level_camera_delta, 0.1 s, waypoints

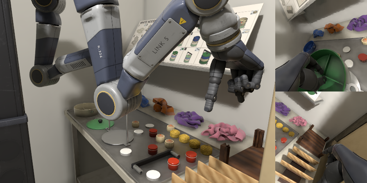R 192 124 423, 0 100 0, 83 0 55, 72, tips 15 -12 123, 15 106 124, 6 43 74, -10 40 66, -21 39 60. L -91 241 877, 1 100 2, -16 2 -99, 0, tips 15 -38 124, 16 -58 125, 7 -45 63, -10 -43 56, -22 -42 51. Base. Camera 1240, 0 23 97, 100 0 0

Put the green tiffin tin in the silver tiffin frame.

R499500500500500500499t500500500i501500500m500500501r500501500l500500500 L499512499497505501501t501490497i501511496m500500500r500500500l500500500 B500500500
